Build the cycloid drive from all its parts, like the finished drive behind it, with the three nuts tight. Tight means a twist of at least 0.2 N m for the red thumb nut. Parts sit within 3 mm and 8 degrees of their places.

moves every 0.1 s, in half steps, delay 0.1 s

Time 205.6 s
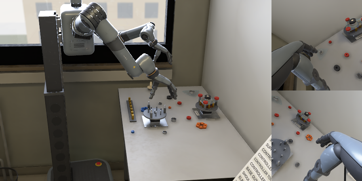C524 R541662610500600500597500523096t517487622i529606624m506607625r482607621e460555569 L550655723501600499403500477096t517513622i529394623m506393625r482393621e460629776

hold
B496500494
B487500480
R496498498 B475501461
L492494493 B466502446
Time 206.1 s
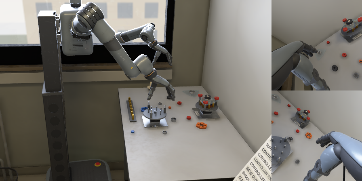C524 R536663605499600499598501520096t517487622i529606623m506607625r482607621e456555567 L549656718500600499402500480096t517513622i529394623m506393625r482393621e459629775

R487496493 B463502441
B466502448
L500500503 B475501464
B488500484
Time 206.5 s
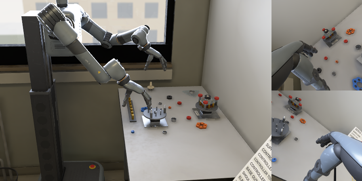C524 R503662581501600500600499503096t517487622i529606623m506607625r482607621e422554559 L535654691501600500400501497096t517513622i529394623m506393625r482393621e459629763

R515502509 B497500495
L513508507 B501500490
B501500476
R494500495 B500500461
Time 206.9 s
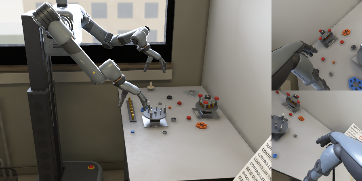C524 R501662580500600500600500500096t517487622i529606623m506607625r482607621e414555558 L536656688500600499400500500096t517513622i529394623m506393625r482393621e459629760

L491494492 B500500449
B500500441
R500500500 B500500435
R503500500 B500500430
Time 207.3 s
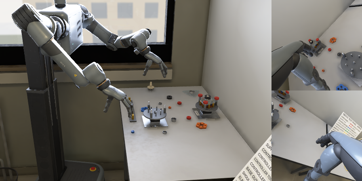C524 R483662563500600500599500485096t517487622i529606623m506607625r482607621e397555556 L534655665500600499401501515096t517513622i529394623m506393625r482393621e470629750

L500500500 B500500425
L496498498 B500500421
B500500419
B500500419
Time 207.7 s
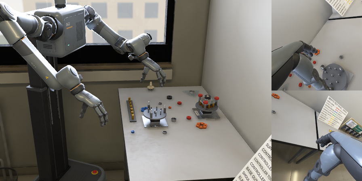C524 R455662545500600500593500463096t517487622i529606623m506607625r482607621e370554558 L527655633500600499407500537096t517513622i529394623m506393625r482393621e483629731

B500500422
B500500426
B500500432
B500500439
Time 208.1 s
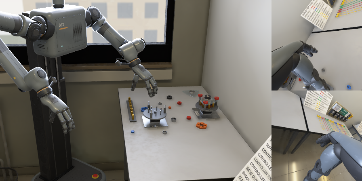C524 R422662534500600500582500443096t517487622i529606623m506607625r482607621e342554566 L513655603500600499418500557096t517513622i529394623m506393625r482393621e492629708

B500500447
R501500502 L501500502 B500500457
B500500468
B500500479
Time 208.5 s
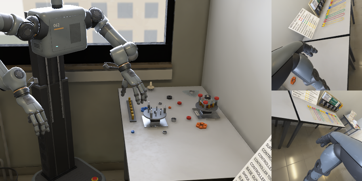C524 R400662531500600500573500431096t517487622i529606623m506607625r482607621e324554575 L499655586500600499427500569096t517513622i529394623m506393625r482393621e495629691

R504498502 L502500503 B500500490
L504500505
R503500500
hold
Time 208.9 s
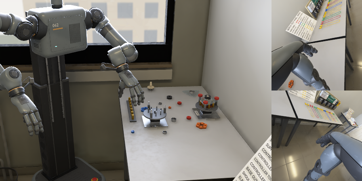C524 R396662531500600500571500429096t517487622i529606623m506607625r482607621e319555578 L497655583500600499429500571096t517513622i529394623m506393625r482393621e495629687

hold
L499500498
hold
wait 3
Lm500513500r500505501
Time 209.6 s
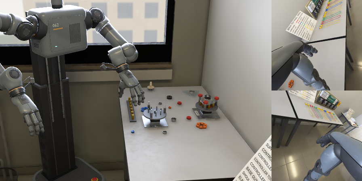C524 R396662531500600500571500429096t517487622i529606623m506607625r482607621e319555578 L497655583500600499429500571096t517513622i529394623m506393625r482393621e495629687

Lm500539491r502527499
Li500501500m500556469r505559478
Lm500544455r504557453
Lm500521463r502532450
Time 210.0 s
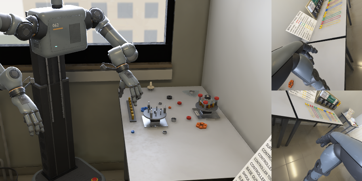C524 R396662531500600500571500429096t517487622i529606623m506607625r482607621e319555578 L497655583500600499429500571076t517513622i529395624m506445603r486442609e495629687

hold
Lm500501494r500500491
Lr500500497
hold
L497502500498500504500
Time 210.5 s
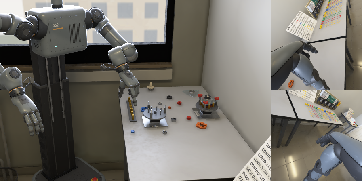C524 R396662531500600500571500429096t517487622i529606623m506607625r482607621e319555578 L497655583500600499429500571071t517513622i529395624m506456575r487460568e495629687

L490504497496498508500
L484506495491498515500e499504508
L477508493486496521500e501504514
L470510493484494528500e499508518
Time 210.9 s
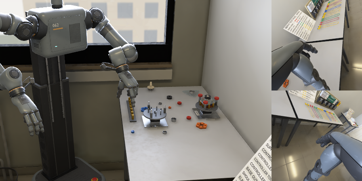C524 R396662531500600500571500429096t517487622i529606623m506607625r482607621e319555578 L495656582492600494429498570071t517513622i529395624m506456575r487460567e495630688

L463508491480492536500e497510522
L459504489477490546500e495512526
L456498489473484554500e493514530
L454488490472480562500e494514535
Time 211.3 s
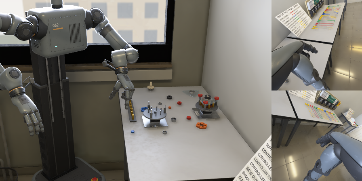C524 R396662531500600500571500429096t517487622i529606623m506607625r482607621e319555578 L485657579465591478426488566071t517513622i529395624m506456575r487460567e494632693

L457478490471476570500e492514539
L468468492470470579500e490516543
L482456493469462587500e488516547
L502446496469456594500e487516548
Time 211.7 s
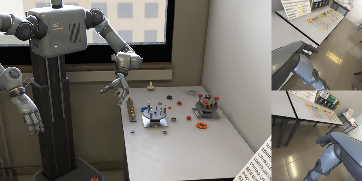C524 R396662531500600500571500429096t517487622i529606623m506607625r482607621e319555578 L476650576433554449427462556071t517513622i529395624m506456575r487460567e493635700

L527438502470452602500e483514551
L557438509470448609500e483512553
L590446519472442615500e480510556
L621462533474436621500e478510557
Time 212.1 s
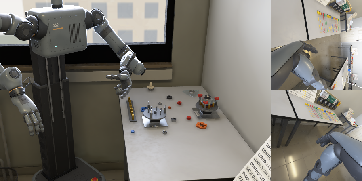C524 R396662531500600500571500429096t517487622i529606623m506607625r482607621e319555578 L485635576442487420452425546071t517513622i529395624m506456575r487460567e490637711

L652480550472430625500e476510557
L677498568468422628500e473508554
L691508587460418632500e474508545
L688508603448416629500e476508531
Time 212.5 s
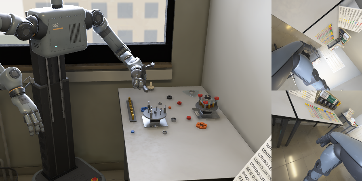C524 R396662531500600500571500429096t517487622i529606623m506607625r482607621e319555578 L521630588523447418505417555071t517513622i529395624m506456575r487460567e485639723

L674504611437416622500e478510517
L650502616428418613500e481512505
L626514620422418605500e483512498
L601528624419418598500e484512492
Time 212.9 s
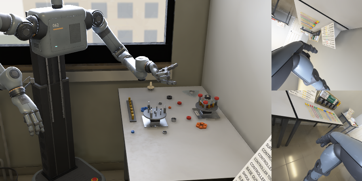C524 R396662531500600500571500429096t517487622i529606623m506607625r482607621e319555578 L559632615595477478514468594071t517513622i529395624m506456575r487460567e481640727

L575542624417420589500e484512492
L553554618418420581500e484512492
L535558612421420571500e485512491
L521558603425420560500e487510490
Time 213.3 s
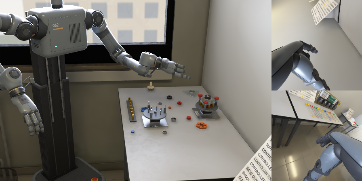C524 R396662531500600500571500429096t517487622i529606623m506607625r482607621e319555578 L573645643586542528460522589071t517513622i529395624m506456575r487460567e478642726

L510556595431422551500e487510490
L502550587436424542500e488510491
L494548580442424537500e490508490
L489544571450426531500e491506492
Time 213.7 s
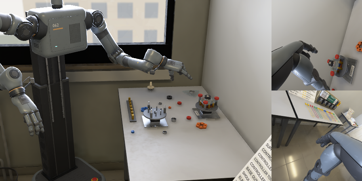C524 R396662531500600500571500429096t517487622i529606623m506607625r482607621e319555578 L573658663545583532413533536071t517513622i529395624m506456575r487460567e475644725

L486540564456430524500e491506492
L483536556461436522500e492506493
L481530550469442519500e492506493
L481526545474446515500e495504494
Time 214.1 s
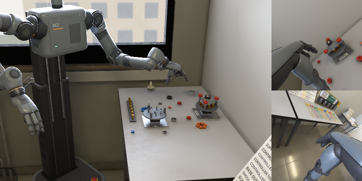C524 R396662531500600500571500429096t517487622i529606623m506607625r482607621e319555578 L568667676515597517404519480071t517513622i529395624m506456575r487460567e473646724

L481522537479452511500e496504495
L483518531483460511500e496502495
L486514524487466510500e498502494
L488512517490474507500e499500496
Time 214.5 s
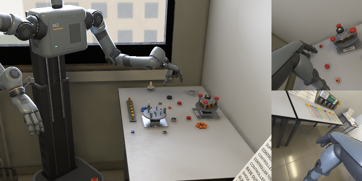C524 R396662531500600500571500429096t517487622i529606623m506607625r482607621e319555578 L563672683503600504415505448071t517513622i529395624m506456575r487460567e471647723

L491508512494482505500e499502498
L495504509497490502500
hold
hold
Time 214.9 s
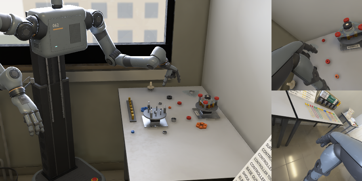C524 R396662531500600500571500429096t517487622i529606623m506607625r482607621e319555578 L562674686500600500422500438071t517513622i529395624m506456575r487460567e471647723

hold
L500516500t500495501i499510501
L500534500t500490502i499515502
L498558501t500489501i499515501
L498574501500498500500t500488500i499513500
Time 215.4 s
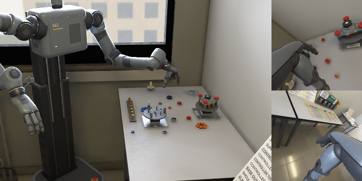C524 R396662531500600500571500429096t517487622i529606623m506607625r482607621e319555578 L562677686500600500421500438061t517508623i528405625m506456575r487460567e470647723

L500590503t500489500i499511500
L500594503t500488500i499511500e490502500
L498590504t500487500i499512500e493502500
L498578504t500489500i499510500e495502496
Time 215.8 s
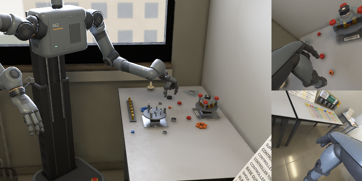C524 R396662531500600500571500429096t517487622i529606623m506607625r482607621e319555578 L561695686499600500422500437038t517493624i527420625m506456575r487460567e467649722

L498558501t500491500
L500536500t500492500
L500518500t500499500i500506499m500500499
Lt501487497i499517495m500500497r500500498
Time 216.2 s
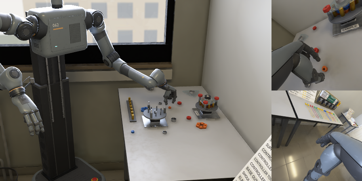C524 R396662531500600500571500429096t517487622i529606623m506607625r482607621e319555578 L561709686500600500422500437020t517480624i526430625m506456575r487460567e467649721

Lt500497500i500499500m500501500r500499500
Lm500500501r500500501
L500500500t499502501i501492502r500500501
L500506500502508499500
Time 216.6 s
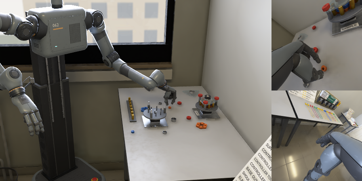C524 R396662531500600500571500429096t517487622i529606623m506607625r482607621e319555578 L561709686500600500422500437013t517475623i525434624m506457574r487459567e467649721

L500514500502514499500
L502520503500518500500
L504522502500518500500
L503520500500512500500
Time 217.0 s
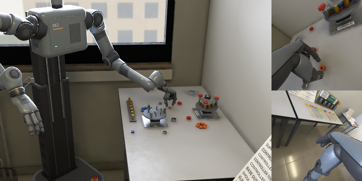C524 R396662531500600500571500429096t517487622i529606623m506607625r482607621e319555578 L562712686500600501417501444015t517475623i525432625m506456575r487460567e466649722

L500514500
L500506500
hold
hold
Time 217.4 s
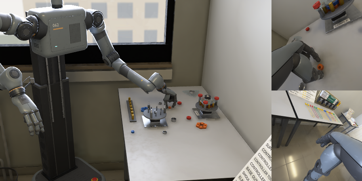C524 R396662531500600500571500429096t517487622i529606623m506607625r482607621e319555578 L562715686500600501414501449015t517475623i525432625m506456575r487460567e466649723

hold
L500502500
hold
L500504500
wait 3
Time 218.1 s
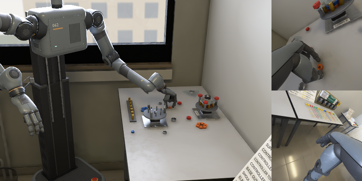C524 R396662531500600500571500429096t517487622i529606623m506607625r482607621e319555578 L562715686500600501414501449014t516475623i525432625m506456575r487460567e467649723

hold
L500502500
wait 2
Lt501500501
Lt501498500i500502500
Lt501495500i500504500
Lt500495500
Lt500495500i500504500
Lt500495500i500504500
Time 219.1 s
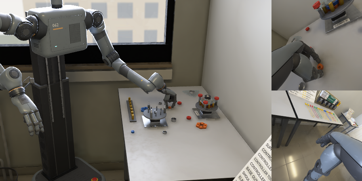C524 R396662531500600500571500429096t517487622i529606623m506607625r482607621e319555578 L562715686500600501414501449009t517472624i525436625m506456575r487460567e466649723

Lt500495500i499504500
Lt500494500i499505500
Lt501496499i500502499r500500499
Li500502499m500500498r500500498
Lm500500497r500500497
Lt501497499
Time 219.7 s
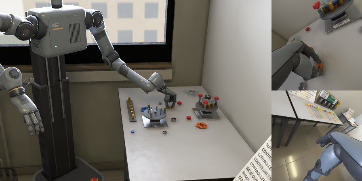C524 R396662531500600500571500429096t517487622i529606623m506607625r482607621e319555578 L562715686500600501414501449005t516469624i525438625m506456574r487460565e467649723

hold
hold
L501496502
L501486502
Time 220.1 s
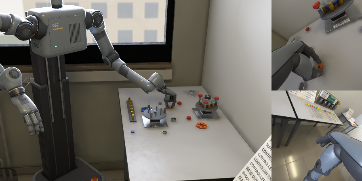C524 R396662531500600500571500429096t517487622i529606623m506607625r482607621e319555578 L562715686500600501414500449005t517469624i525438625m506456572r487460564e466649723

L500474500
L498462497499504498500
L488448481500520500500
L476438463500536500500
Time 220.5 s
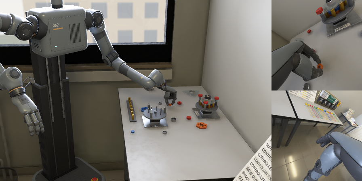C524 R396662531500600500571500429096t517487622i529606623m506607625r482607621e319555578 L561709686501600500413501451005t517469624i525438625m506456572r487460564e466648725

L464442444500548500500
L459456433500556500500e497490535
L458466429501560502500e504486535
L460470432501560502500e510484530
